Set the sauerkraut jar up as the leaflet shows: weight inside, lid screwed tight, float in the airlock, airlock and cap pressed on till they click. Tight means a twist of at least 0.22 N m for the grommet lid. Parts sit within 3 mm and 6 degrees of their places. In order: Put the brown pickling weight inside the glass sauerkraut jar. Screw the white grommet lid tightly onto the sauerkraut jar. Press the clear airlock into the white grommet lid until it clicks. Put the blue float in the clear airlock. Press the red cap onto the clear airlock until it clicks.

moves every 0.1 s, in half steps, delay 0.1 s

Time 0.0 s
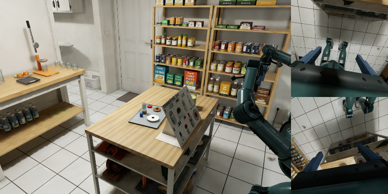C525 R695621566500600500439500421110e760596548 L639626499500600500561500579110e610606440

hold
R500496500 L500496500
R500482500e500482500 L500482500e500482500
R500466500e500464500 L500466500e500464500
R500452500e500452500 L500452500e500452500
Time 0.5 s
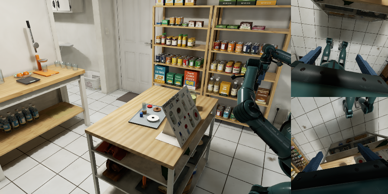C525 R695617566500600500439500421110e760593548 L639622499500600500561500579110e610602440

R500444500e497450497 L500444500e504450501
R500446500e497452497 L500446500e504452501
R500454500e498456500 L500454500e502456500
R500460500e500458500 L500460500e500458500
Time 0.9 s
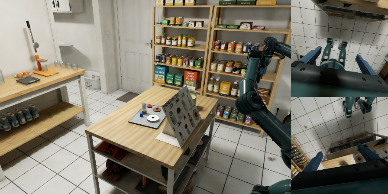C525 R695606566500600500439500421110e759583547 L639612499500600500561500579110e611592440

R500460500e500458500 L500458500e500458500
R500462500e502460500 L500460500e498460500
R500470500e505464505 L500472500e494464499
Re505480505 L500488500
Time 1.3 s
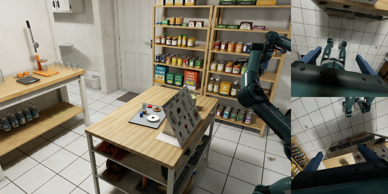C525 R695599566500600500439500421110e760575548 L639604499500600500561500579110e610584440

hold
hold
hold
hold
B501500500
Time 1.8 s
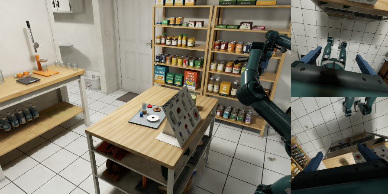C525 R695598566500600500439500421110e760574548 L639604499500600500561500579110e610583440

B509500497
B522501491
L497502503 B537502485
B549502480
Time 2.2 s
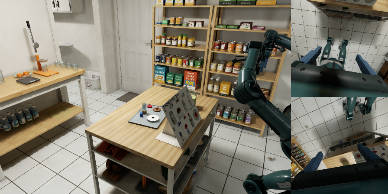C525 R691598571500600500437500422110e756574551 L634603505499600500563500578110e603583447

B558502477
B563502475
B562502475
B558502476
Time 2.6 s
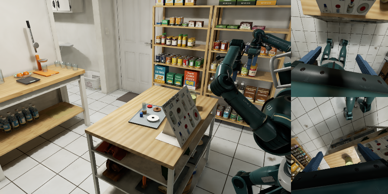C525 R679599587500600500432500427110e743574563 L618604526500600500568500573110e583583469

B550501480
B538501485
B524501490
hold
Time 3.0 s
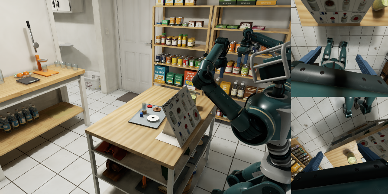C525 R672599599500600500429500430110e735574571 L608604540500600500572500570110e571583485

hold
hold
hold
hold
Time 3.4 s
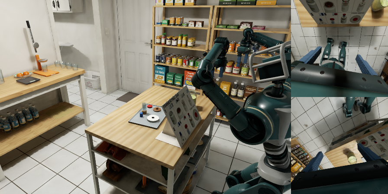C525 R673598598500600500429500430110e735574571 L609604540500600500572500570110e571583485

hold
hold
hold
R501504504500504502500
R501510513499512506500
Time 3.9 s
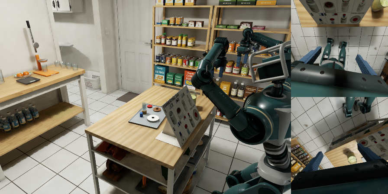C525 R672598599500600500429500430110e735574571 L608604540500600500572500570110e571583485

R505520524497524512500
R507530534496536518500
R509542545493546521500
R507552553488556526500
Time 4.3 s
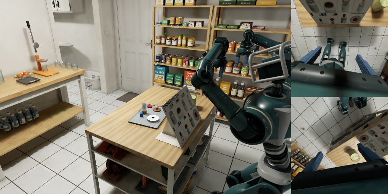C525 R673603604491600499417491446110e740580574 L608604540500600500572500570110e571583485

R504564558483566529500
R499574561479572532500
R493584560472576535500
R486590556468578536500
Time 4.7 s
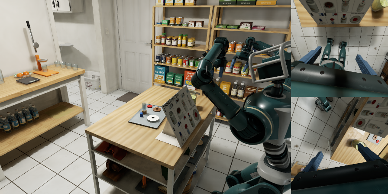C525 R674618616468595496406468492110e749594578 L608604540500600500572500570110e571583485

R477598550460578534500
R464600541453574535500
R452598530450570534500
R445594519448566532500
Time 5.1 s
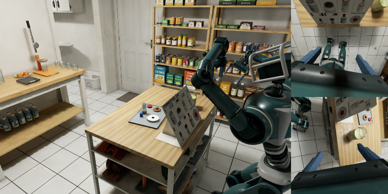C525 R667638625442581493428454552110e755616583 L608604540500600500572500570110e571583485

R437584507446558529500
R431574497446550529500e492596508
R430564491447542525500e484588509
R434552485452536522500e480582506
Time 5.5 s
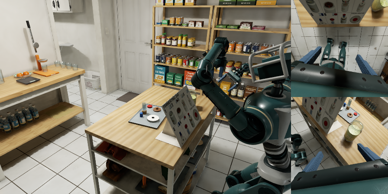C525 R654655626424564492466471589110e753636585 L608604540500600500572500570110e571583485

R440540483457528519500
R451530483464522515500
R460520485473514512500
R475512490484510509500
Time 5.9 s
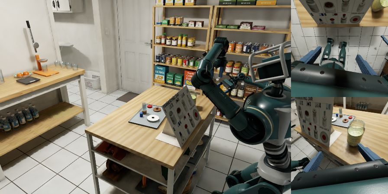C525 R642663622415552490486495599110e749647585 L608604540500600500572500570110e571583485

R489506495
hold
hold
R500502502500502500500
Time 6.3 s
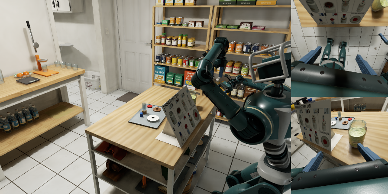C525 R639664621413549490489500599110e749648585 L608604540500600500572500570110e571583485

R496506507499510504500
R489512514500522510500
R483520523500538516500
R479528530501548523500e519494486
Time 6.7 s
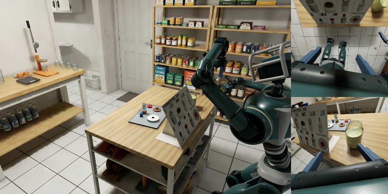C525 R637667624410543504505500600110e752647584 L608604540500600500572500570110e571583485

R480526526504540521500e508500493
R481526520503528515500
R484524519504522511500
R484524515504520511500
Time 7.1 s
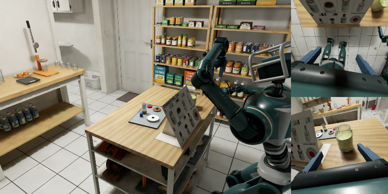C525 R633672629409532527528500596110e752648583 L608604540500600500572500570110e571583485

R481524512503518513500
R478530516503518513500
R472548527506518511500
R463560529506514511500
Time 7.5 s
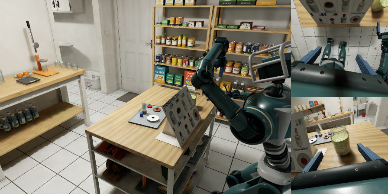C525 R629679633411522539540500592110e746667579 L608604540500600500572500570110e571583485

R464552523504506509500
R477536513503502505500
R490516506
hold
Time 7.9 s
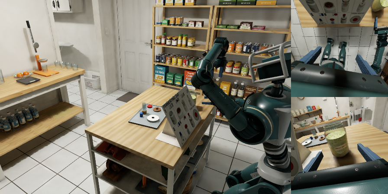C525 R623687636411518542543500591110e739675577 L608604540500600500572500570110e571583485

hold
hold
hold
R482506506
R463514510500502502500
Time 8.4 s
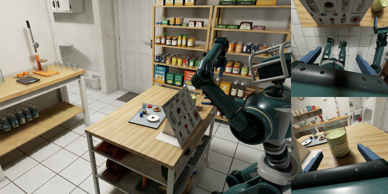C525 R622687636411518542543500590110e737676578 L608604540500600500572500570110e571583485

R446520513
R442522514502500502500
R445518519502500502500
R453514518
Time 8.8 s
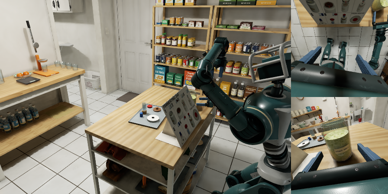C525 R610691639411516542543500590110e725681579 L608604540500600500572500570110e571583485

R459510520500502502500
R461506518
R463504519
R465504519502500500500
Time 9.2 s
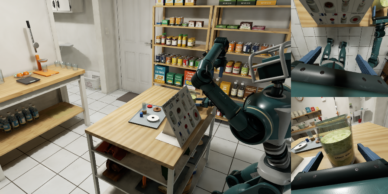C525 R602693643411515543543500590110e716681582 L608604540500600500572500570110e571583485

R467504519
R470504516500500502500
R481502510
hold
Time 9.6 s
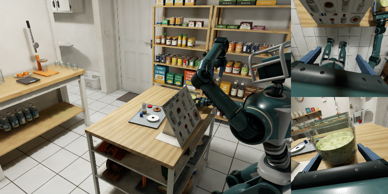C525 R595693646411514543543501590110e711678586 L608604540500600500572500570110e571583485

hold
R502500500500500500460
R502500500500500500460
R502500500500500500460
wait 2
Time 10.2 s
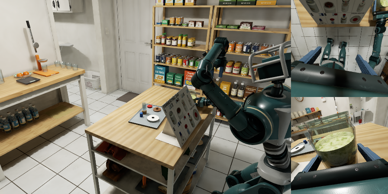C525 R596693646411514543543501590110e711678586 L608604540500600500572500570110e571583485

hold
R501500504500502500460
R501500504500502500490
R502500502500500500490
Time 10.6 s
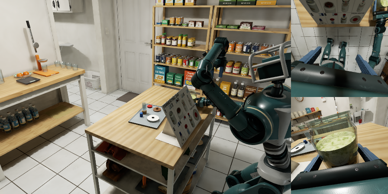C525 R595693646411514543543501590104e710679586 L608604540500600500572500570110e571583485

R502500502500500500490
hold
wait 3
R504484501
R507468497
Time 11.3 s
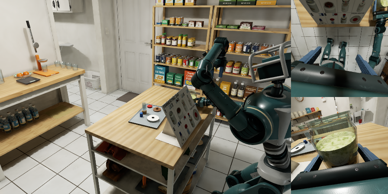C525 R595693646411514542543501590104e711678586 L608604540500600500572500570110e571583485

R512444492502500500500
R518422483503496505500e527494500
R535424473503492505500e554470514
R549440464503488505500e575450521
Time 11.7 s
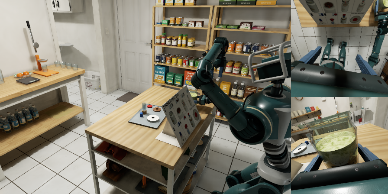C525 R599684644410516541542501591104e717678585 L608604540500600500572500570110e571583485

R554460461502484502500e582438520
R547472461502484502500e574424525
R542478466503486503500e564398533
R539480472503490505500e550384535
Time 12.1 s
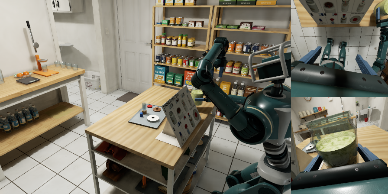C525 R609679636406516531532500595104e732663590 L608604540500600500572500570110e571583485

R543482483501494504500e537392527
R541486482500492502500
R537486480500492502500
R539482472502488502500
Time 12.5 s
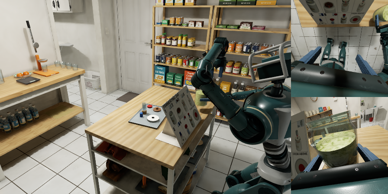C525 R617677631404515525525500597104e739645593 L608604540500600500572500570110e571583485

R550480458502482502500
R556476441501476504500
R550480423499468504500
R530482410499462504500
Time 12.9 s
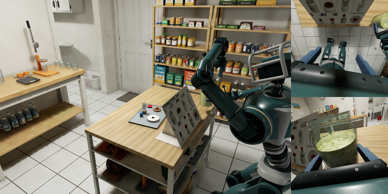C525 R627675621402514511511500599104e747635590 L608604540500600500572500570110e571583486

R509486404500458502500
R495490403502456502500
R489492412502460502500e482492515
R485494421499464504500e472484523
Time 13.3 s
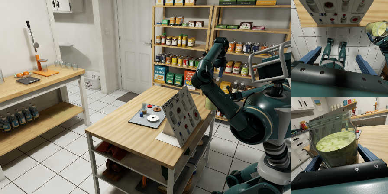C525 R629674601403515482481500598104e748633590 L608604540500600500572500570110e571583485

R481490418499464504500e459476528 Le500500500
R481494412500460502500e450474530 Le502504500
R484490415500460502500e450476530
R486492423500466502500e451480526 Le500498500
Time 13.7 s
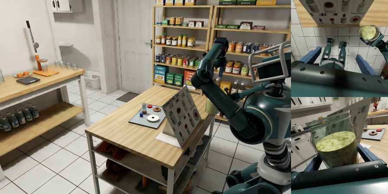C525 R626674584412515456455500589104e738628595 L608604540500600500572500570110e571583486

R491492441500474502500e459484518
R493494457500480502500e468490514
R497492477500488502500e478496507
hold
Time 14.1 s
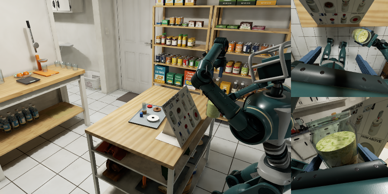C525 R624673574420515442441501581104e733626598 L608604540500600500572500570110e571583485

R500494498
hold
hold
R500496500497500503500
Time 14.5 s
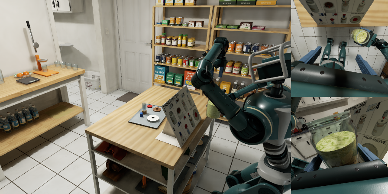C525 R624673572421515440439500579104e732626598 L608604540500600500572500570110e571584485

B499502498
B498504496
B497505495
B496507494
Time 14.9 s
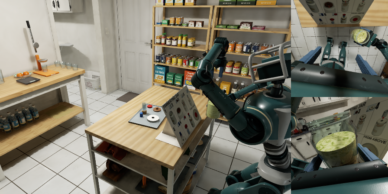C525 R624673572421513440440501580104e732626597 L608604540500600500572500569110e570584485

B495509492
B494511489
B494512488
B493513486
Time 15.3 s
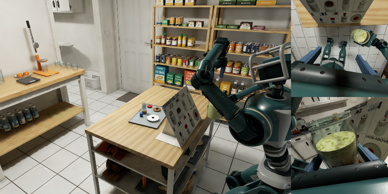C525 R625673569419514442442501581104e734626590 L609604537500600500574500567110e569584483

B493515485
B492517483
B491519482
B490520480
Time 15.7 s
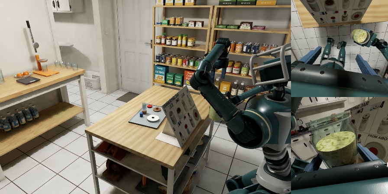C525 R627673564417514446446501584104e737626580 L609604533500600500577500564110e567584481

B489522479
B488523477
B488525476
B488526474
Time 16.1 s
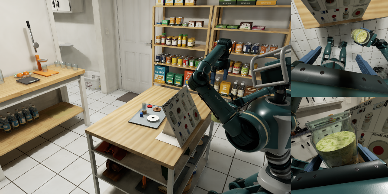C525 R629673557414514451451501587104e739626565 L609604527500600500581500559110e564584478

B487528473
B486529471
B485530470
B485531469
